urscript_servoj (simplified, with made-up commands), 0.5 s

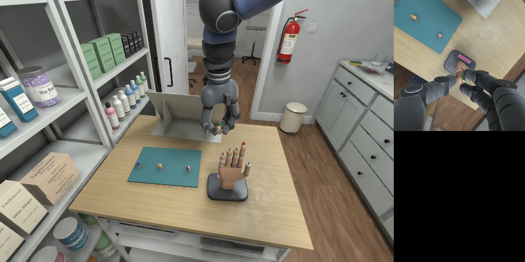R joints 145 20 -131 124 -54 28 -109, 623 -95 1205, 9 -9 -99, 39 -91 12, 8, tips 0 -17 177, 15 16 178, -15 11 177. Torso joints 740. Camera 142 -6 1568, 79 -2 -61, -3 -100 0
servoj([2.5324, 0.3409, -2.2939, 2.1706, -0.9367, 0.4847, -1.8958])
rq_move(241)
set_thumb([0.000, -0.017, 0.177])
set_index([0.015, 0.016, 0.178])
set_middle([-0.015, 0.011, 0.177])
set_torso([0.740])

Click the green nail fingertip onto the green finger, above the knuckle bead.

servoj([2.5402, 0.5716, -2.3991, 2.2986, -0.9668, 0.3239, -2.4805])
rq_move(255)
set_thumb([0.000, -0.008, 0.174])
set_index([0.015, 0.006, 0.174])
set_middle([-0.015, 0.007, 0.175])
